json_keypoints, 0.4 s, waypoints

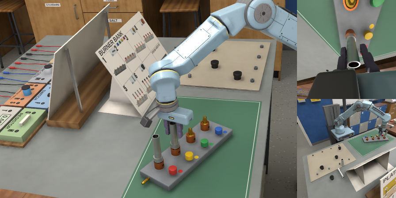R 585 337 110, 0 0 -100, -96 27 0, 31. Base. Camera 261 1320 860, 31 -80 -52, -95 -30 -11
{"arm": {"points": [585.0, 337.0, 229.5, 609.7, 330.5, 109.5, 560.4, 344.1, 109.6]}, "base": [0.0, 0.0, 0.000]}

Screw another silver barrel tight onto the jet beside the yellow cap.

{"arm": {"points": [584.9, 343.6, 229.5, 610.1, 348.7, 109.5, 559.9, 339.2, 109.5]}}
